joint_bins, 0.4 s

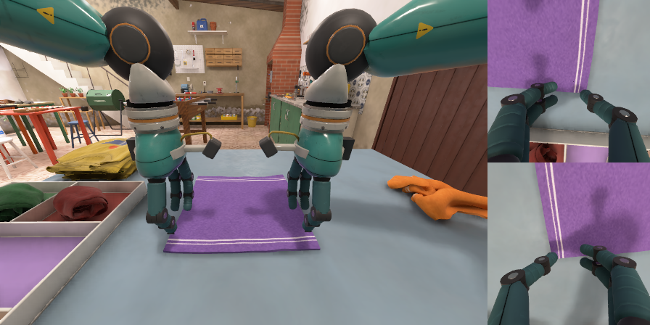R joints 81 47 -77 103 -99 80 -107, 440 -103 53, 4 2 -100, 100 0 4, 33, tips 0 -26 146, 12 25 146, -12 25 147. L joints 91 50 -90 105 -94 71 -105, 435 114 53, 3 0 -100, -100 -1 -3, 34, tips 0 26 146, 12 -25 146, -12 -25 147. Torso joints 482. Base. Head 0 24. Camera 200 0 252, 91 0 -41, 0 -100 0

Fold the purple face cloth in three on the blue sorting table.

121 125 122 136 118 125 136 68 128 128 128 128 128 128 128 128 128 123 124 118 135 118 119 138 68 128 128 128 128 128 128 128 128 128 128 128 128 128 128 128
